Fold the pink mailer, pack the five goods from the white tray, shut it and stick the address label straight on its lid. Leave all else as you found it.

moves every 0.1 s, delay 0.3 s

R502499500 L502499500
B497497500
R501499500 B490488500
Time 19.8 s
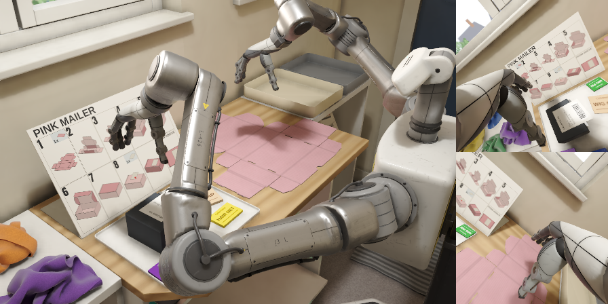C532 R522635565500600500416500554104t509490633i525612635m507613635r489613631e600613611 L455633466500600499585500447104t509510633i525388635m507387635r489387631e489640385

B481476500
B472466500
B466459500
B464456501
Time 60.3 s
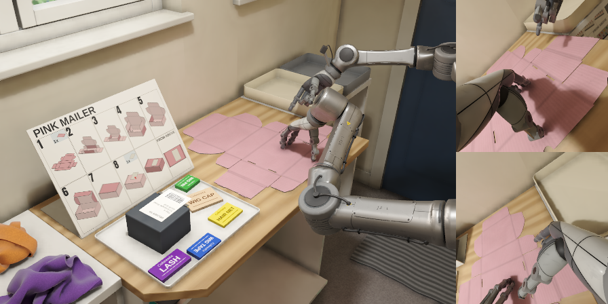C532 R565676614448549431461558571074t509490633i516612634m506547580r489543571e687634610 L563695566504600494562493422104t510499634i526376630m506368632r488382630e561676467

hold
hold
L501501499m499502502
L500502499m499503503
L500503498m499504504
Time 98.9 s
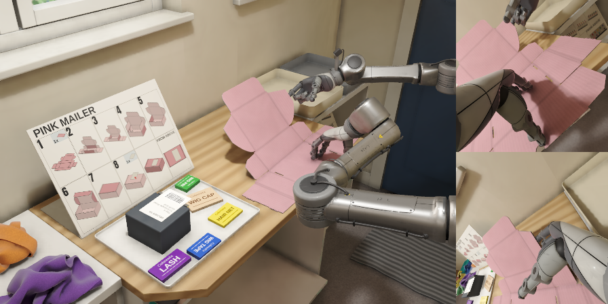C532 R562664603440526424433536565071t509490633i517606636m506547580r489543571e696649612 L586695551502600496568496427104t509510633i525388635m506384634r489386632e554665461

R514492489504498505500
R513493488503498505500i501495501 Lm500513503
R514493487503498505500 Lm500514504
R514494487504497505500i500495501
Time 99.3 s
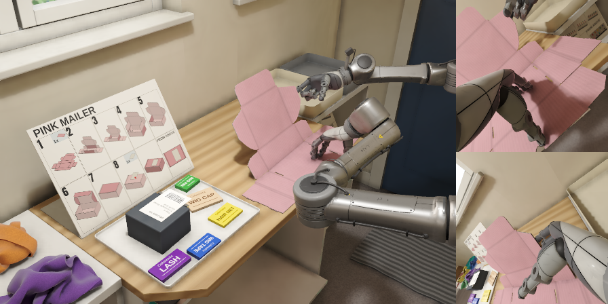C532 R568661599440526424429527565070t509490633i517604636m506547580r489543571e703649612 L586695551502600496568496427104t509510633i525388635m507384634r489386632e554665461

R515496486504497505500i500495501 Lm500515504
R514497486504498506500
R515498487504498506500i501495501 Lm500516503
R515499487504497505500
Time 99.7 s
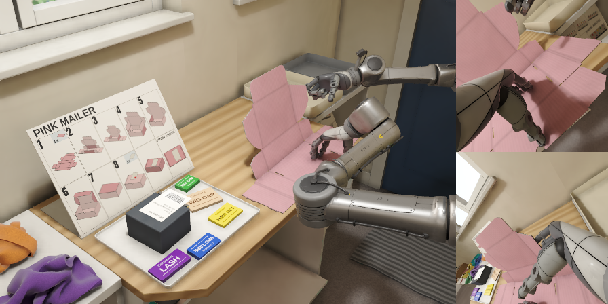C532 R575658594441526424426519564069t509490633i516603636m506547580r489543571e710650612 L586695551502600496568496427104t509510633i525388635m506384635r489386632e554665461

R515500488503497505500 Lm501516503
R515501488503498505500 Lm501517503
R513501489503498504500
R510501490503498503500 Lm500518502
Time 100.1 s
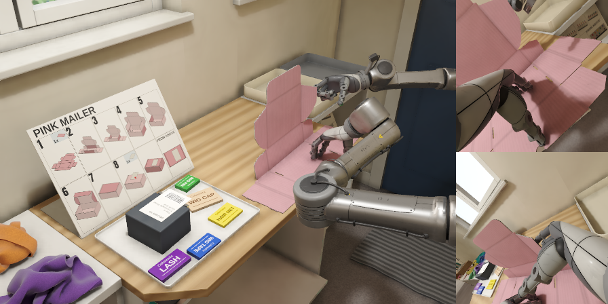C532 R581658589440526424423509563068t509490633i517602637m506547580r489543571e717653611 L586695551502600496568496427104t509510633i525388635m506385635r489386632e554665461

R508501492502498503500i501497501
R507501493501498503500
R506501494501499502500 Lm500517503
R503501496501499501500i501498500
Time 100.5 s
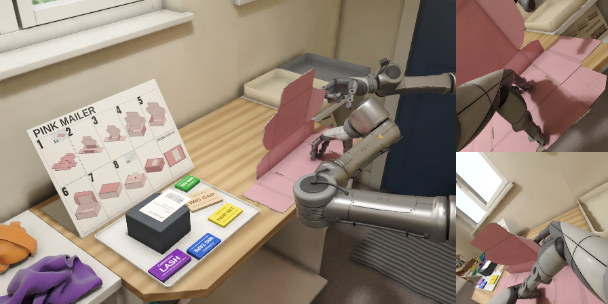C532 R586659586440526424422502562068t509490633i517601637m506547580r489543571e722657610 L586695551502600496568496427104t509510633i525388635m507387635r489386632e554665461

Ri500499500
hold
Ri500499500 Lm500518503
Ri500499500
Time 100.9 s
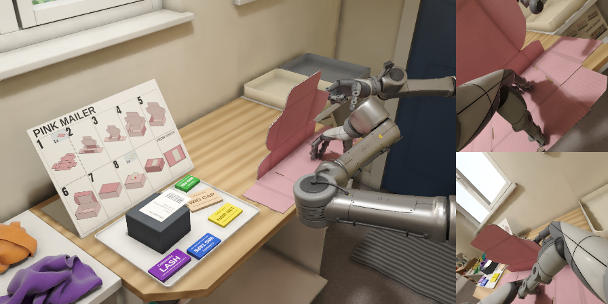C532 R588659585441526424421500561069t509490633i517602637m506547580r489543571e724659610 L586695551502600496568496427104t509510633i525388635m507386635r489386632e554665461

hold
hold
R500499498
hold
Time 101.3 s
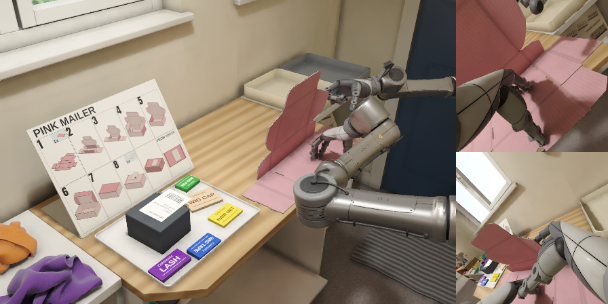C532 R588659585441526423421500561069t509490633i517603636m506547580r489543571e724659610 L586695551502600496568496427104t509510633i525388635m507387635r489386632e554665461

Lm500518503
Ri500497501
hold
hold
Lm500519503
Ri500498500
hold
Ri499499500
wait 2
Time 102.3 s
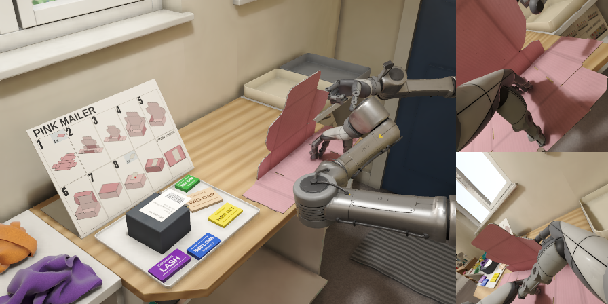C532 R588659584441526423421500561069t509490633i517603636m506547580r489543571e724659610 L586695551502600496568496427104t509510633i525388635m507387635r489386632e554665461

hold
Ri500498500
hold
Ri501498500
Ri501498501
Ri501497501
hold
Ri500496501
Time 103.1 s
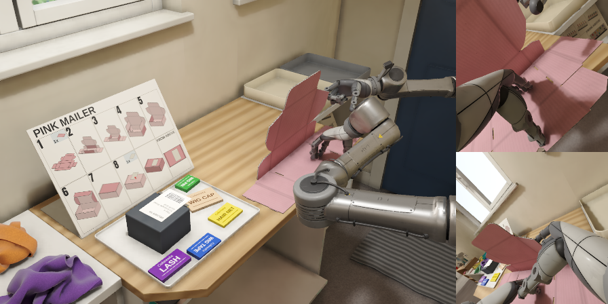C532 R588659584441526423421500561070t509490633i517604636m506547580r489543571e724659610 L586695551502600496568496427104t509510633i525388635m507387635r489386632e554665461

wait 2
Ri500498500 Lm499519503
hold
Ri500499500
Lm500520502
hold
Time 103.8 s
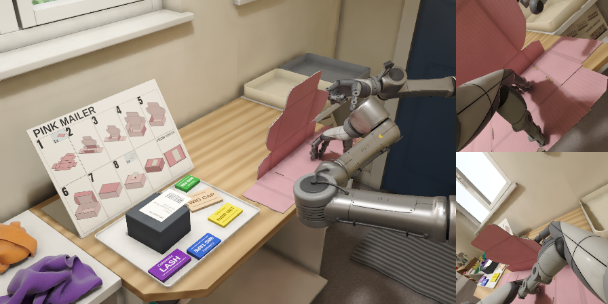C532 R588659584441526423421500561069t509490633i517603636m506547580r489543571e724659610 L586695551502600496568496427104t509510633i525388635m506387635r489386632e554665461

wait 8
Ri500497501
hold
hold
Ri500498500
Ri500499500
hold
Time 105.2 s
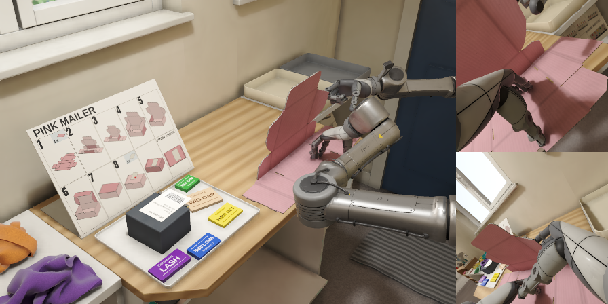C532 R588659584441526423421500561069t509490633i517603637m506547580r489543571e724659610 L586695551502600496568496427104t509510633i525388635m506387635r489386632e554665461

Ri500499500
Ri500499500
Ri500499500
Lm500519502
Ri500499500
hold
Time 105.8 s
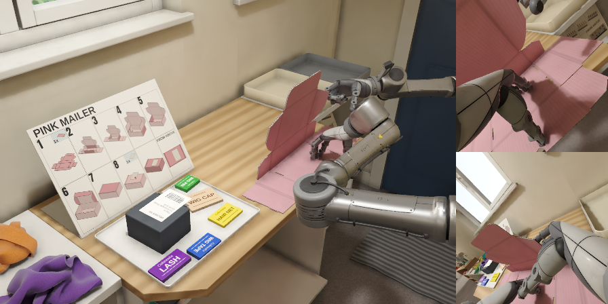C532 R588659584441526423421500561070t509490633i517604636m506547580r489543571e724659610 L586695551502600496568496427104t509510633i525388635m506387635r489386632e554665461

hold
Ri500498501
R501500498i500497501
R504502497
R507503494
R509503492
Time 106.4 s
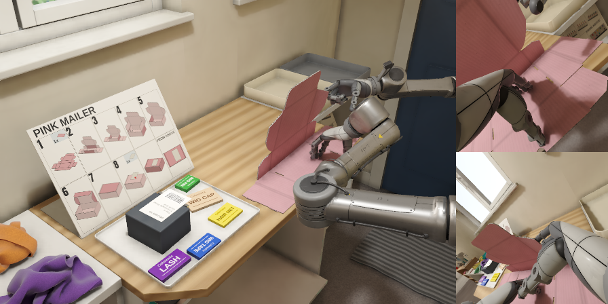C532 R588659584441526423421500561070t509490633i517604636m506547580r489543571e724659610 L586695551502600496568496427104t509510633i525388635m507387635r489386632e554665461

R509502491
R509503490
R509503491i500499500
R508503492e506507498
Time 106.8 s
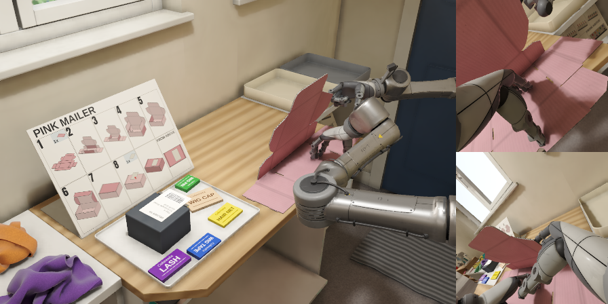C532 R592661582441526423421500561069t509490633i517603636m506547580r489543571e727659609 L586695551502600496568496427104t509510633i525388635m507387635r489386632e554665461

R506502494
R504502495 Lm500517503
R503501496500500500500
Lm500516503
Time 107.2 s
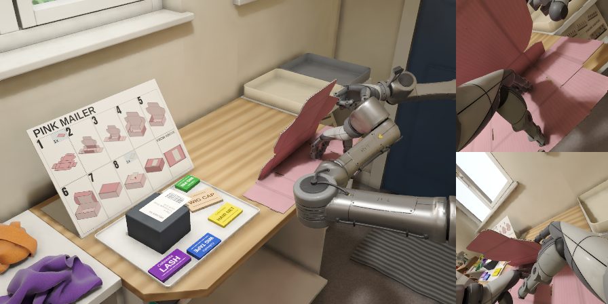C532 R595662579441526424421500561070t509490633i517604636m506547580r489543571e731660608 L586695551502600496568496427104t509510633i525388635m507389635r489386632e554665461

hold
Lm500515503
Ri499498500
hold
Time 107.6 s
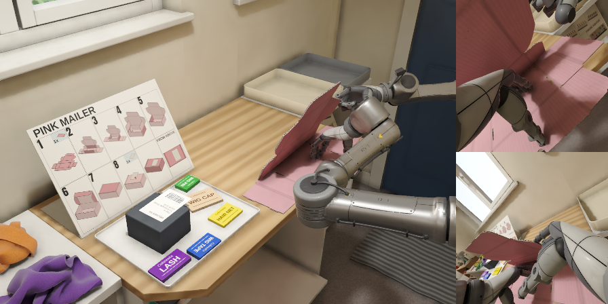C532 R596663578441525424421500561070t509490633i516604636m506547580r489543571e732660608 L586695551502600496568496427104t509510633i525388635m507389636r489386632e554665461

Ri500497501 Lm500514503
Ri500497501
hold
Lm499513502
hold
R499500499i500498500
L501511497m500512502
Ri500499500
hold
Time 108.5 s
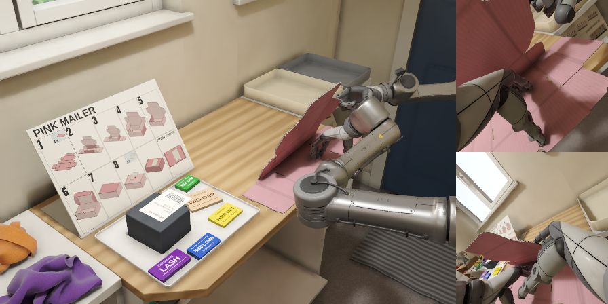C532 R596663578441525424421500561069t509490633i516603636m506547580r489543571e731660608 L586695551502600496568496427104t509510633i525388635m506389636r489386632e554665461

Lm500511503
hold
Lm500510503
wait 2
Lm500510502
hold
Lm500509502
Ri501498501
hold
Lm500508503
Ri500498500
Ri500499500
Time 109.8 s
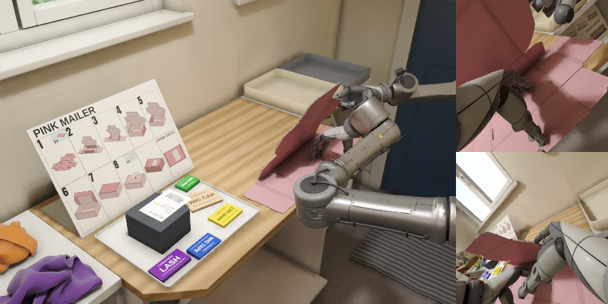C532 R596663578441525424421500561069t509490633i517603637m506547580r489543571e731660608 L586695551502600496568496427104t509510633i525388635m506389635r489386632e554665461

Ri499500500 Lm500508503
hold
Lm500507503
Ri500499500
Ri500500499
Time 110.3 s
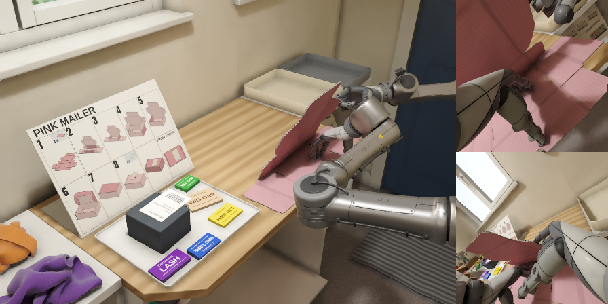C532 R596663578441525424421500561070t509490633i517604636m506547580r489543571e731660608 L586695551502600496568496427104t509510633i525388635m506388635r489386632e554665461

Ri500501499
hold
Ri499499500
Ri499498501 Lm500506503
Ri499497501
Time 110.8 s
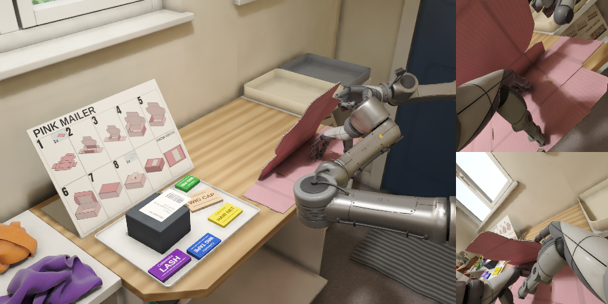C532 R596663578441525424421500561071t509490633i517606635m506547580r489543571e731660608 L586695551502600496568496427104t509510633i525388635m506388635r489386632e554665461

Ri500496501
Ri500496501
R499500500 Lm500506502
R496498501
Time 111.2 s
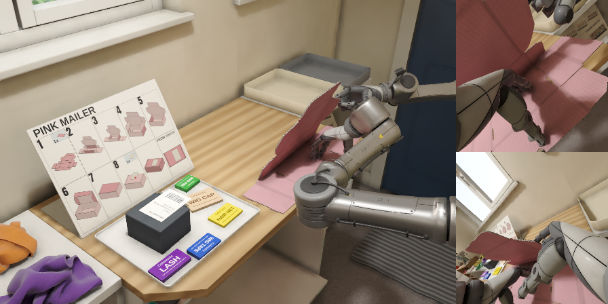C532 R596663578441525424421500561070t509490633i516604636m506547580r489543571e731660608 L586695551502600496568496427104t509510633i525388635m506388636r489386632e554665461

R493496503
R491495506 Lm500505502
R489496508i500499500
R487495510
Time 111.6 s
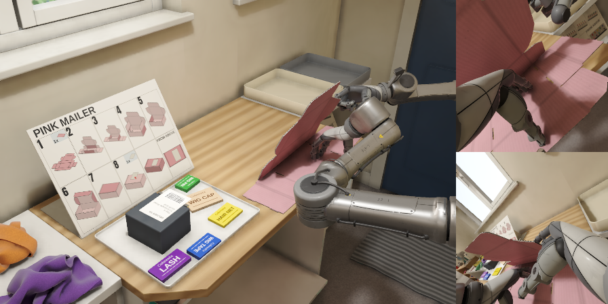C532 R594662579441525424421500561069t509490633i516603637m506547580r489543571e730660609 L586695551502600496568496427104t509510633i525388635m506388635r489386632e554665461

R485496510i500501500 Lm501505502
R484495511498500498500
R484495511497501496500
R484496511497502495500 Lm500504503
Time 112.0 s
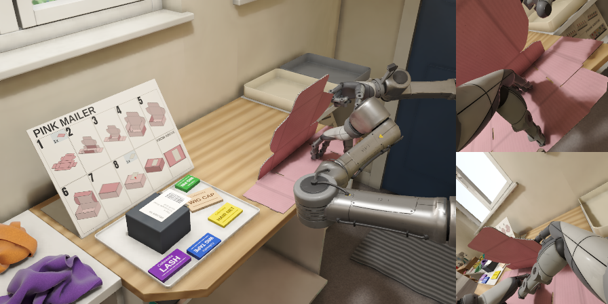C532 R589660584441525423421500561069t509490633i516603636m506547580r489543571e724661610 L586695551502600496568496427104t509510633i525388635m506388635r489386632e554665461

R485497511497502495500i500500499
R485499511496502495500
R484500511496503495500i500501499
R483500511497503495500
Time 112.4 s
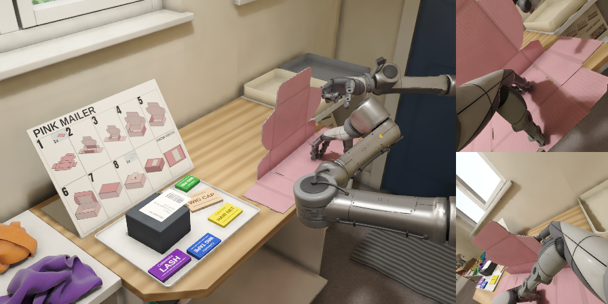C532 R582659589442525423422508562070t509490633i516604636m506547580r489543571e717658611 L586695551502600496568496427104t509510633i525388635m507388635r489386632e554665461

R484500510497502495500i500499501
R487501508497502496500i500497501
R489502507498502496500
R492502504498501497500i500501500 Lm500503502
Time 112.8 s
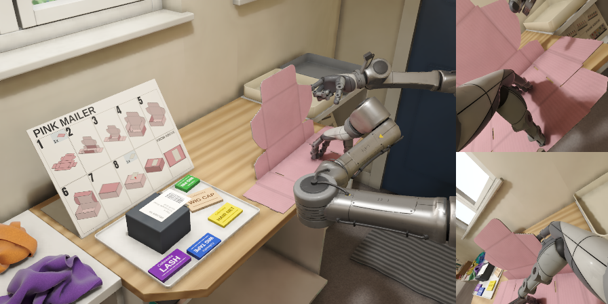C532 R575659594441525423425518563070t509490633i516605636m506547580r489543571e710656612 L586695551502600496568496427104t509510633i525388635m506388635r489386632e554665461

R494501502i500508499
R497500501i500508498
hold
Lm501503502
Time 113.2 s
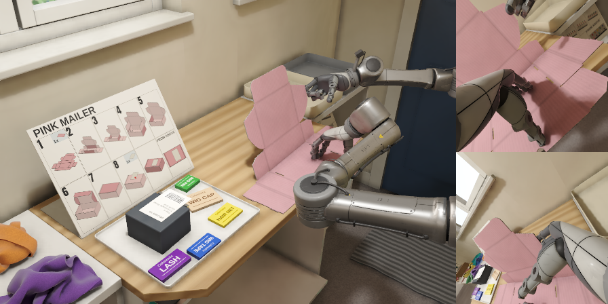C532 R572660596441525423426522564071t509490633i516607636m506547580r489543571e706655612 L586695551502600496568496427104t509510633i525388635m506388635r489386632e554665461

Ri500501500
hold
hold
hold
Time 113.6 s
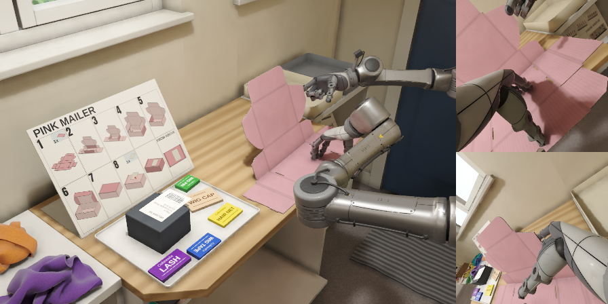C532 R571660596441525423426522564074t509490633i516613634m506547580r489543571e706655612 L586695551502600496568496427104t509510633i525388635m507388635r489386632e554665461

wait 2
Ri500499500
Lm500502502
Ri500499500
Ri500501500
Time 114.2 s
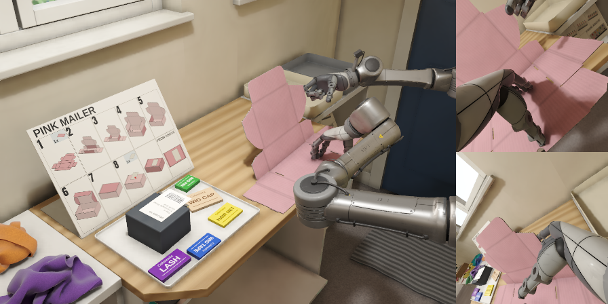C532 R571660596441525423426522564074t509490633i516612634m506547580r489543571e706655612 L586695551502600496568496427104t509510633i525388635m507388635r489386632e554665461

hold
hold
hold
Ri500498501
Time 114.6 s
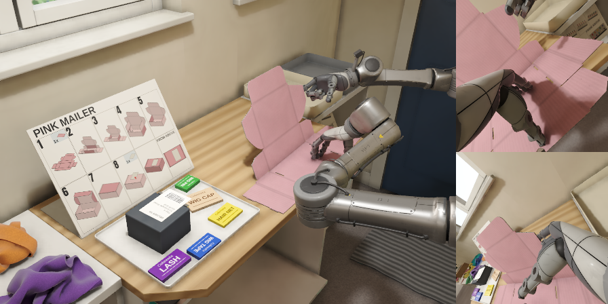C532 R571660596441525423426522564074t509490633i516613634m506547580r489543571e706655612 L586695551502600496568496427104t509510633i525388635m506387635r489386632e554665461

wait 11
Lm501502503
Ri500501500
hold
Lm501501502
hold
hold
hold
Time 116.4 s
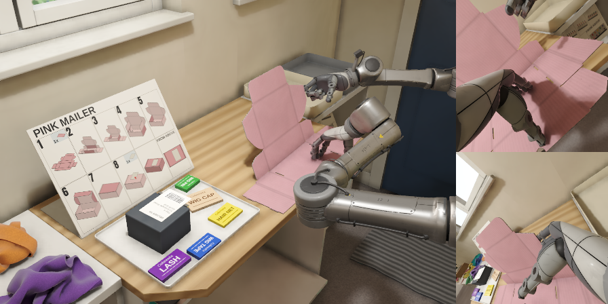C532 R571660596441525423426522564073t509490633i516612634m506547580r489543571e706655612 L586695551502600496568496427104t509510633i525388635m507387636r489386632e554665461

R498500500500500499500 Lt500498500m501501501r500501500
R489503505498501496500e488494500 Lt501495501i500504501m500504500r500504500
R480506511495501493500 Lt501492501i500507501m500507500r500508500
R476510513494501492500 Lt502490500i500509500m500511501r500509500
R477513513494502492500 L500508497t502490500i500510500m500514502r500510500
R482512511495503493500 L498503494496501496500t501491500i500512500m500516502r500510500
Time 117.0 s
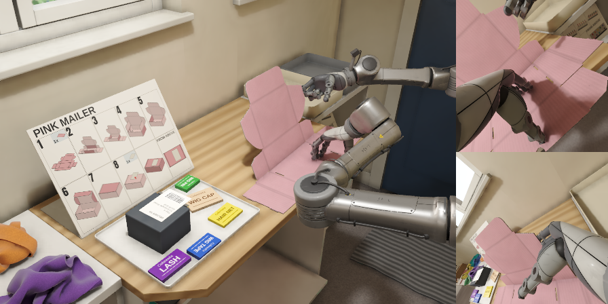C532 R567661598442525423428528563073t509490633i516611635m506547580r489543571e701653612 L586695551502600496568496427098t510504634i525392636m507387634r489391632e554665461

R487509507497503494500 L494497491497503496500t501491500i500514501r500510500
R491506504498502496500 L487492485499506497500t502490500i500512500m499514501r500510500
R495503502499501498500 L480488480502509498500t502490500i500510500m499510500r500511500
L475489478504513498500t501497500i500504500m500509500r500505500
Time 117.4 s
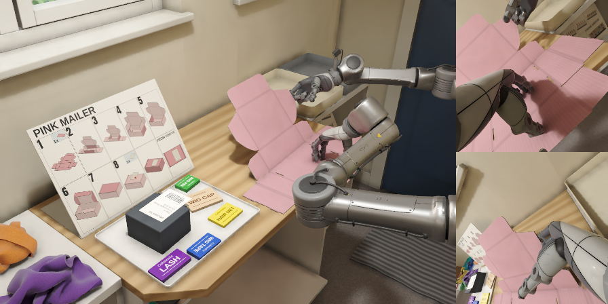C532 R558667604442525422434541563073t509490633i516611635m506547580r489543571e691653611 L584695549504600494565493425069t512490634i525407636m507402635r489406632e553665459

L472494478505515499500t500498500i500504500m500505500r500504500
L470496477506516500500t500498500i500503500m500505500
L470497477506516499500t500498500m500501500
R500499499 L471497477506516499500t501487498i499508499m500505499
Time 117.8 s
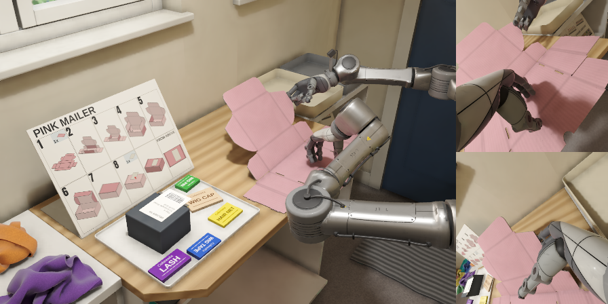C532 R558668604442526422435543563073t509490633i516611635m506547580r489543571e689653611 L574691541504600499552497414055t513484634i525413636m506412635r489414632e547665442

L471497477507515499500t500499500i500501500m500503500
L472499478507515500500
L473502479506516500500
L474504479506516499500
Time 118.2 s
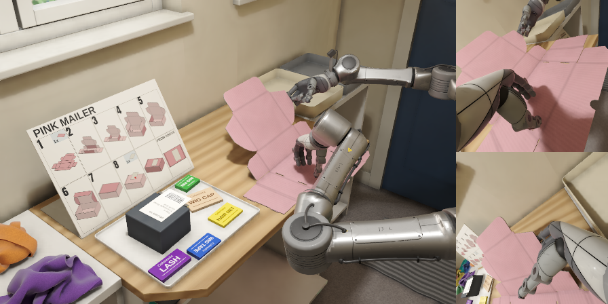C532 R557668605442526422435543563073t509490633i516611635m506547580r489543571e689653611 L562690532506600507530505405042t514476633i525420635m506416635r489415632e545667421

L474505480507515499500t500501500
L474505480507515500500t500501500
L475506480506516500500
L476507480506516500500
